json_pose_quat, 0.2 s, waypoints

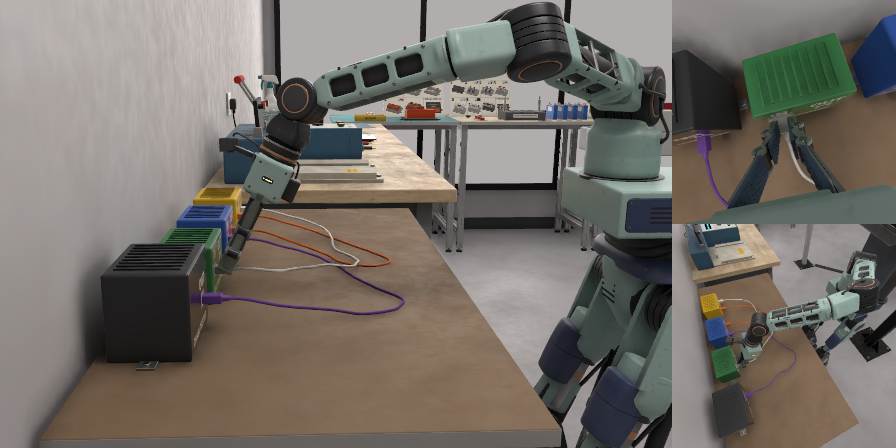R 737 165 927, 43 1 -90, 1 -100 0, 16. Base. Camera 606 1280 1244, -4 -97 -23, -100 4 0
{"arm": {"position": [0.737, 0.165, 0.927], "rotation": [0.002, -0.975, -0.005, -0.223], "gripper": 0.016}, "base": [0.000, 0.000, 0.000]}

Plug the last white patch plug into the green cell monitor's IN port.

{"arm": {"position": [0.734, 0.164, 0.926], "rotation": [-0.001, -0.976, -0.001, -0.217], "gripper": 0.040}}
